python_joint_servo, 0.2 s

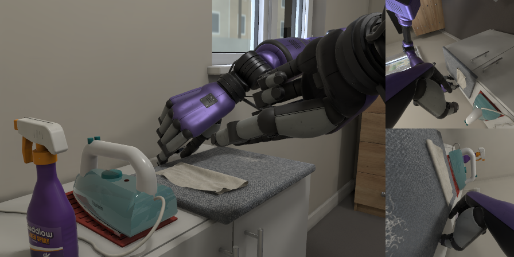R joints -28 122 48 107 68 -42 2, 939 -511 827, 45 -45 -78, 71 71 0, 44, tips 26 33 218, 26 130 219, 11 76 130, -18 70 116, -37 68 104. L joints 112 30 -72 105 90 -44 -76, 839 -93 979, 80 -46 -38, 56 80 20, 23, tips 26 -47 218, 26 -116 219, 11 -77 130, -17 -70 116, -38 -68 104. Torso joints 130. Camera 949 470 1112, -6 -98 -20, -100 7 -1
right.servo_j([-0.495, 2.132, 0.843, 1.868, 1.193, -0.741, 0.039])
right.gripper.move(0.044)
right.move_thumb(0.026, 0.033, 0.218)
right.move_index(0.026, 0.130, 0.219)
right.move_middle(0.011, 0.076, 0.130)
right.move_ring(-0.018, 0.070, 0.116)
right.move_little(-0.037, 0.068, 0.104)
left.servo_j([1.962, 0.522, -1.256, 1.839, 1.565, -0.769, -1.330])
left.gripper.move(0.023)
left.move_thumb(0.026, -0.047, 0.218)
left.move_index(0.026, -0.116, 0.219)
left.move_middle(0.011, -0.077, 0.130)
left.move_ring(-0.017, -0.070, 0.116)
left.move_little(-0.038, -0.068, 0.104)
torso.move(0.130)

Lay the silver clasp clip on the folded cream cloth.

right.servo_j([-0.485, 2.135, 0.842, 1.852, 1.222, -0.740, 0.012])
right.gripper.move(0.035)
right.move_thumb(0.027, 0.040, 0.217)
right.move_index(0.027, 0.124, 0.218)
right.move_middle(0.011, 0.076, 0.127)
right.move_ring(-0.018, 0.071, 0.113)
right.move_little(-0.036, 0.069, 0.101)
left.move_index(0.026, -0.117, 0.219)
left.move_ring(-0.017, -0.071, 0.115)
left.move_little(-0.037, -0.068, 0.104)
